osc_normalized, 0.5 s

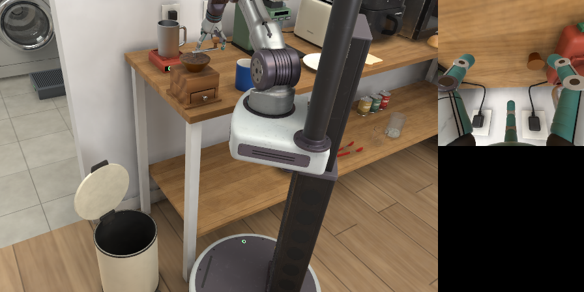R 352 -484 980, 20 -33 -92, 98 14 17, 108, tips 0 -60 123, 52 30 123, -53 30 123. Camera 27 941 1530, 14 -80 -58, -97 -22 7

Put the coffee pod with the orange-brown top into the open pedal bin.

[0.153, -0.085, -0.230, 0.006, -0.002, 0.036, -0.82, 0.000, 0.000, 0.000, 0.000, 0.000, 0.000, 0.000, 0.000, 0.000]
